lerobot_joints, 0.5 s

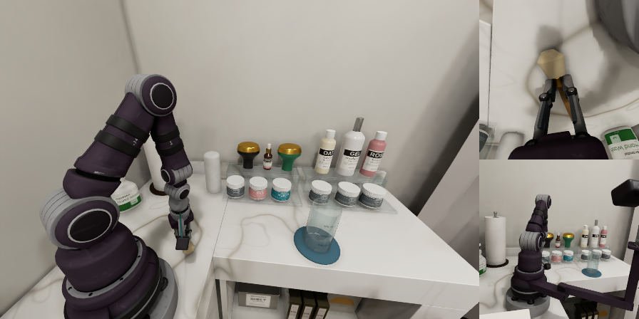R joints -16 36 0 145 -11 -6 -71, 143 89 19, 2 21 -98, -100 7 0, 12. Camera 57 -268 418, 56 71 -44, 78 -62 0
{"j1.pos": -16.0, "j2.pos": 36.1, "j3.pos": 0.2, "j4.pos": 145.3, "j5.pos": -11.2, "j6.pos": -5.6, "j7.pos": -70.9, "grip.pos": 13}

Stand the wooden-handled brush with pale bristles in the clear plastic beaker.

{"j1.pos": -16.1, "j2.pos": 27.6, "j3.pos": 0.3, "j4.pos": 145.3, "j5.pos": -11.1, "j6.pos": 2.8, "j7.pos": -68.9, "grip.pos": 0}
